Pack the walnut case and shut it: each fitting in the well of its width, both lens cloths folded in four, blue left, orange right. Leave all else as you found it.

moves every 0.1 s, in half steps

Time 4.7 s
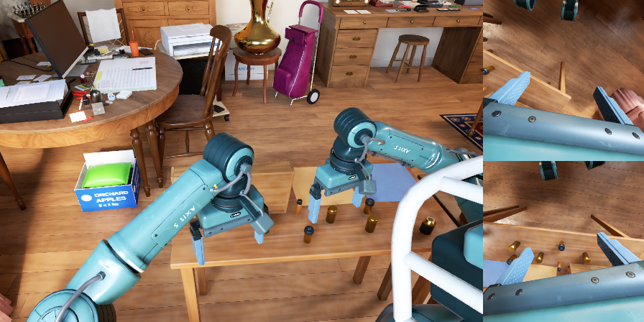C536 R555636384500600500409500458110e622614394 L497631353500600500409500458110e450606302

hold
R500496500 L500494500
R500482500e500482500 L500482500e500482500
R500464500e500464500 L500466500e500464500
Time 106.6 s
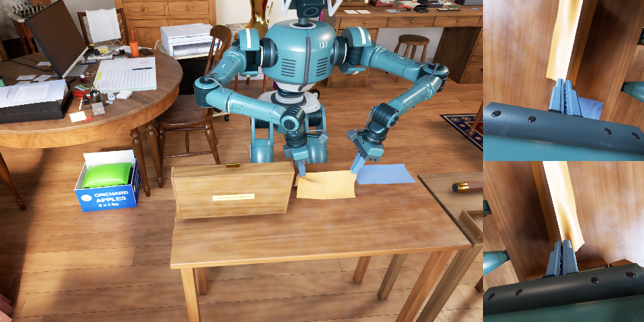C536 R553675467524597502507500400002e474617502 L597674470476597498493500600002e665612521

R501470494498500500500 L501468492
R498504528494500499500 L499504524494500499500
R494534554488500500500 L497534552488500498500
R493548566484500500500 L497548566484500500500
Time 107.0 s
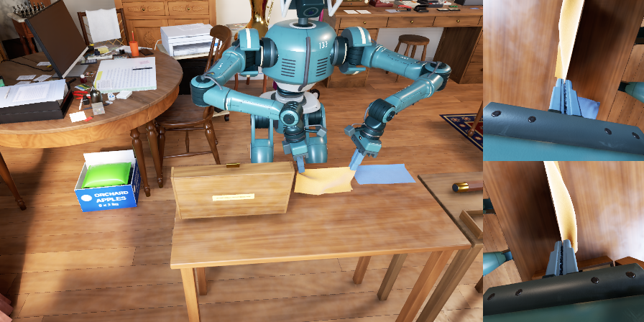C536 R553675473524597496507494400002e471616503 L596675476477597493493506600002e668611523

R495548566482500497500 L496548568482500499500e536508533
R492548568482500497500 L494550570482500497500
R492548570482500499500 L494548570482500497500
R493544564482500499500 L495546566482500499500
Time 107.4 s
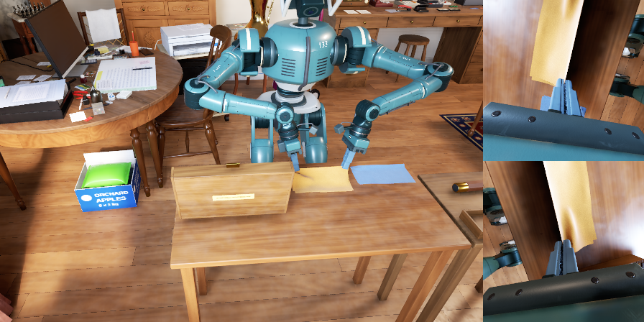C536 R552686488526595483507480402002e465621507 L595685491478595480493519598002e674614530

R496538558482500499500 L496540558480500499500
R496528544484500500500 L496530544484500500500
R498520530488500498500e497514506 L498522530490500499500
R499514518494500499500 L499514518494500499500
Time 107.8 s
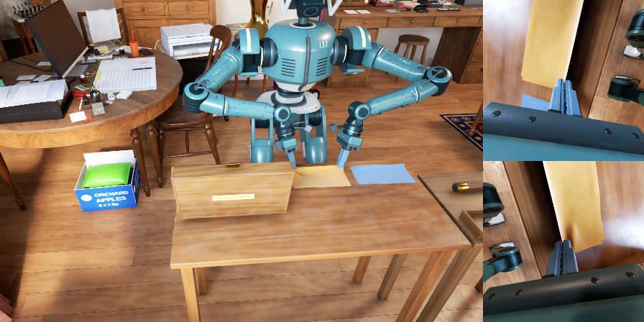C536 R551691496527592473506470405002e463626510 L595691499478593470493529595002e677620533

R500510512496500499514 L500508512496502499514
R499504508
R500500502500500500519 L500500502498500500520
R500496500 L500496502
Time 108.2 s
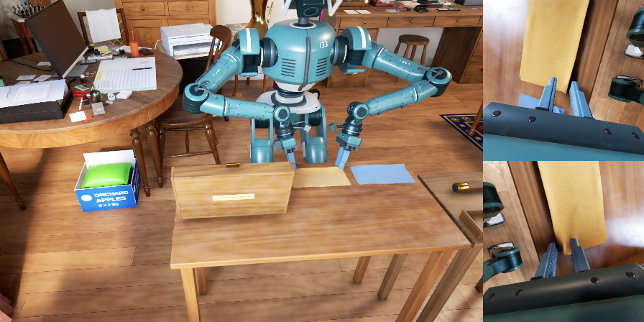C536 R551692497527592472506469405027e463627510 L595692500478592468493531595027e677621534

R502492502 L500492502
R501476504 L501476504
R505462505500496502500 L507460507500504498500
R512464502499480506500 L520460503501520494500
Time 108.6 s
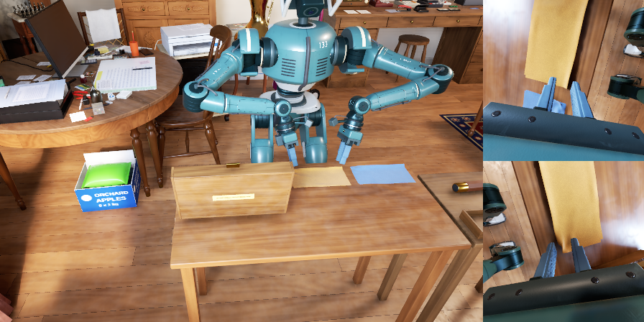C536 R552686498526592472509469405027e463624509 L596686502478592469496531595027e678618535

R521474497500462512503 L531472498503538490503
R525486492502450514500 L542488492504550486500
R528492490502446514500 L546496490502554484505e517468521
R528496488502446516500 L548500489502554484500e512470516
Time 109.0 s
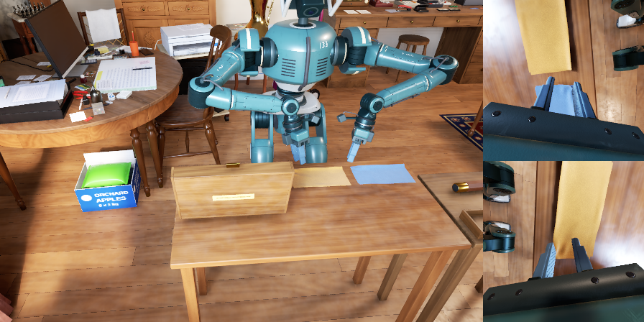C536 R557683496525595483545473415030e468619505 L604683500478595479533528590032e682611540

R528498486500446516504 L548500487504554484500
R529498484500446514500 L551498485504556484500
R529498484502446514500 L550498487502556484504
R529496484502444516500 L550496487502556484500
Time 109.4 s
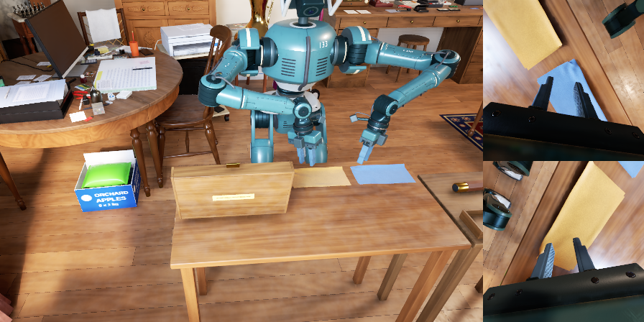C536 R562683493520598491574479436034e478615500 L614683497482598488565521573036e684607543

R528498486500444516504 L552498489504556484500
R526500486500444516500 L552498487502554484500
R526502488500446514500 L552498489502554484503
R522504489502446514500 L548500491503556482500
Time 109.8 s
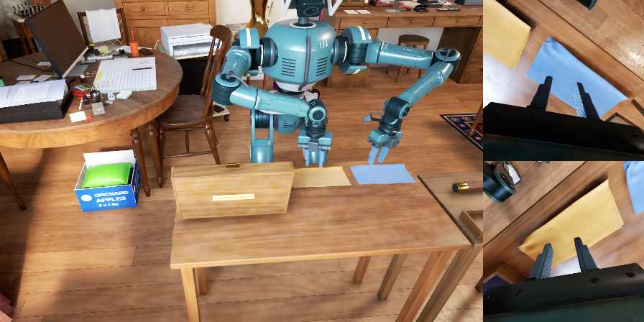C536 R568683490510599498595490471038e489612497 L625682494490599496590511542039e685606544

R518506488502448514503 L544504490502554484500
R516510488500454514500 L536512489502546486500
R518514488499464510500 L531518492502536488500e497496493
R515520492499480506500 L523524495501520494500
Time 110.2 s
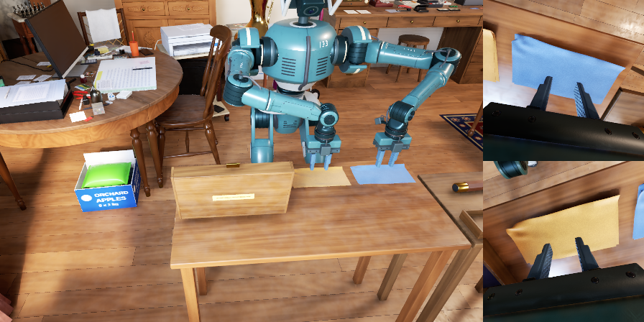C536 R572685488500600500600500506041e499612496 L634685492500600500600500508039e684606543

R513526494500492502500 L513526496500508498505
R507524497 L506524499
R502516498 L502514498
L500506500500498500497
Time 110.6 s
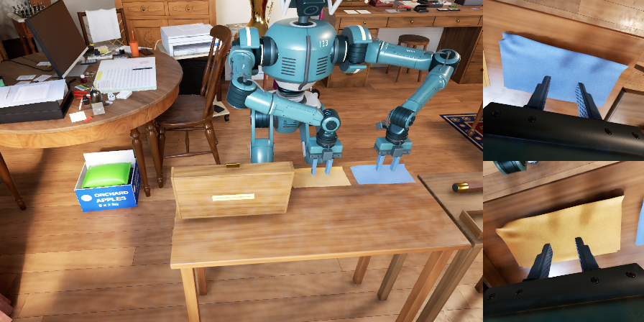C536 R573689487500600500600500507041e502615496 L635689492500600500600500506044e684607542

R500502500 L500502500
L500502500500500500500
hold
L500500500
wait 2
R500512500 L498512500500502500500
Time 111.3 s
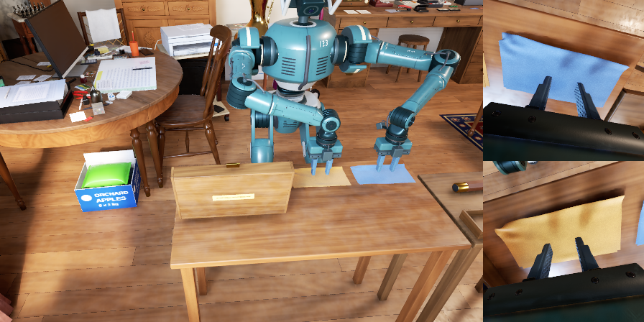C536 R573690487500600500600500507041e502615496 L635689492500600500600500506041e684607542

R498536502 L494536501500504500500
R497544504 L493544503500504500500
R498528502500502500500 L498528502
R498516502500502500490 L500514502500502500490
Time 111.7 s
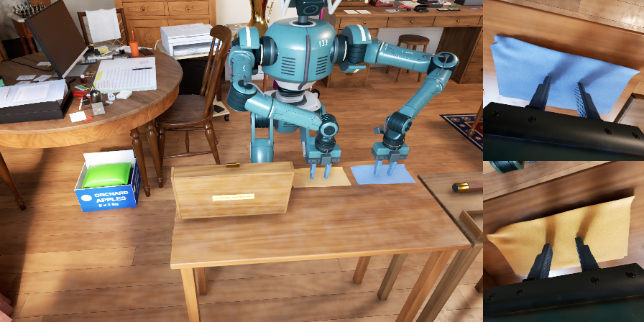C536 R573694487500600500600500506040e502618496 L634694492500600499600500504041e683609540

R496512501502500500490 L498512502502500500490
R496510501502500500490 L496508501502500500490
R496508499502500500490 L498508502502500500490
R496508499500500500490 L498506502500500500490
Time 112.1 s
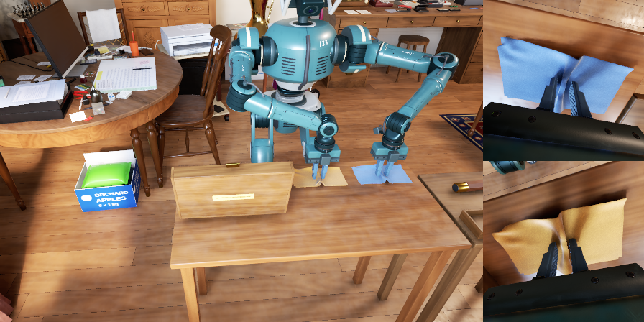C536 R573694487500600500600500507018e502618496 L633694492500600500600500504021e683609540

R494506499500500500491 L498506502500500500490
R494506499500500500491 L498506502502500500490
L498506502502500500494
R496506501 L496506501500500500494
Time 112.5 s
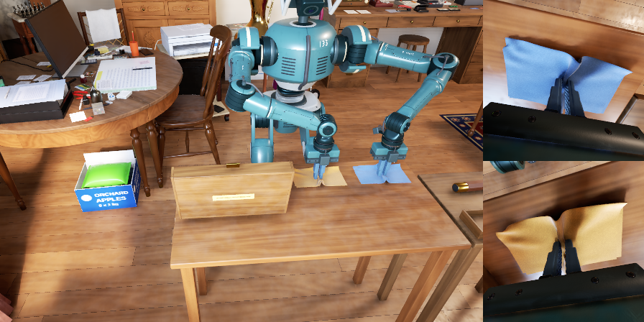C536 R572694487501600500600499507008e501617496 L633694492500600499600500504007e682609540

R494508501
R494508499502500502500
L498506502
hold
hold
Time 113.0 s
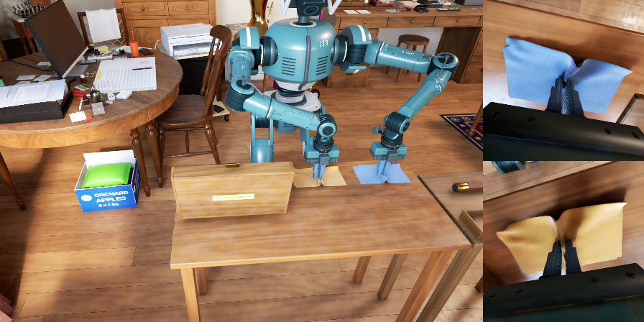C536 R572694487500600500600500507008e501617496 L632694492500600499600500504007e682609539

R494500501500500500508 L498500502502500500509
R492492501500500500522 L496494501502500500523
L496492499
R500494500
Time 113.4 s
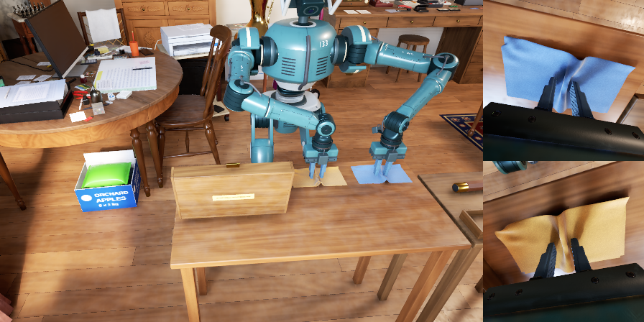C536 R571693487500600500600500507030e499617496 L632694492500600500600500504030e682609539

R500498500
hold
hold
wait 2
R500504498 L500504500
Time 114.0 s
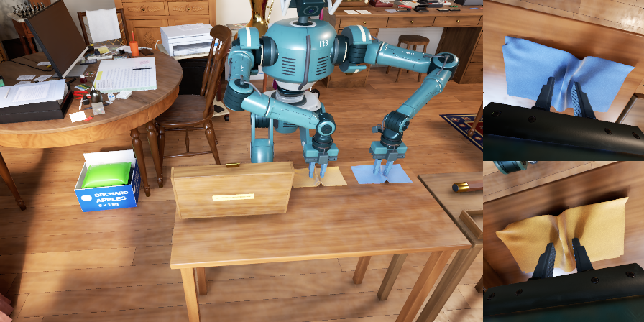C536 R571693487500600500600500507030e499617496 L632693492500600500600500504030e682609539

R502512498 L500512498
R504516501 L500516498
R502514500 L500512500
R502512502500500500490 L502512500500500500490
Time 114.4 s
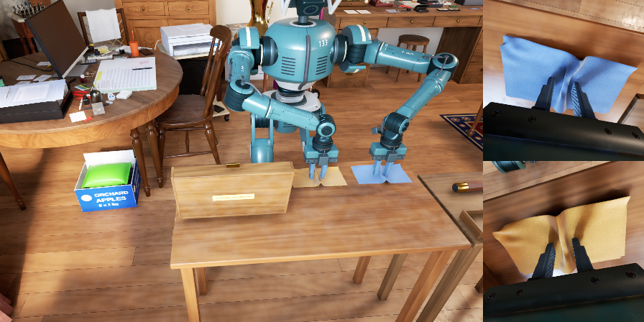C536 R571694487500600500600500507030e500617496 L632694492500600499600500504030e682610539

R502512502502500500490 L502510500500500500490
R500510502
L502510502502500500500
R500508500500500500490 L502508502502500500490
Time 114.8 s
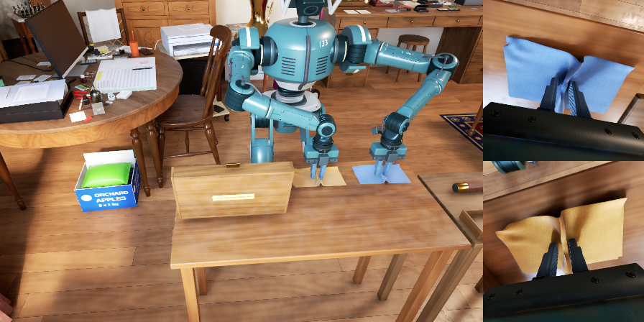C536 R571694487500600500600500507021e500617496 L632694491500600499600500504017e682610539

R500508500500500500490 L500508502502500500490
L500508502502500500503
R498508502500500500503
R498508502502500500496 L502508502500500500493
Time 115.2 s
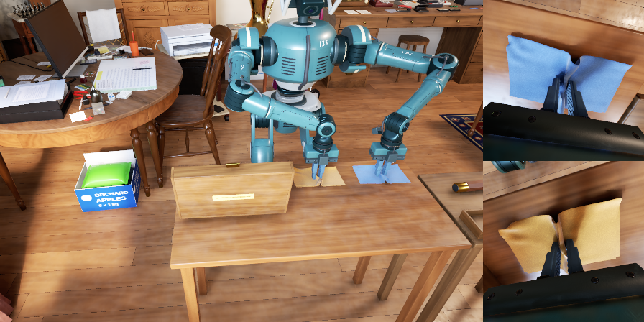C536 R571694487501600500600500506012e500617496 L632694491500600500600500504015e682610539

hold
hold
R500508502500500502500 L500508502502500500503
L500508502502500500495
